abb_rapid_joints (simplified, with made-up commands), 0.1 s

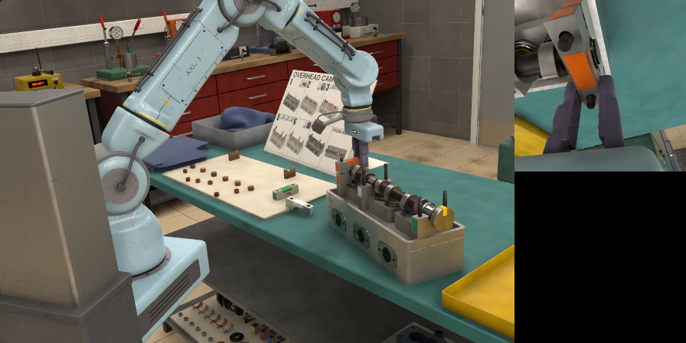R joints 41 39 0 91 -16 58 -7, 485 -361 153, 0 -1 -100, 74 67 -1, 18. Torso joints 504. Base. Camera -688 -627 535, 87 39 -32, 38 -92 -9
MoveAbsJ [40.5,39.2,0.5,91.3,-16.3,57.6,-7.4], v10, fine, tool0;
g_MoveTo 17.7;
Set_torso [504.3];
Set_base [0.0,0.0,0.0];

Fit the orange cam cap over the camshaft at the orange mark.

MoveAbsJ [40.5,39.3,0.5,91.4,-16.2,57.3,-7.3], v20, fine, tool0;
g_MoveTo 0.0;
Set_base [-0.1,-0.1,0.0];
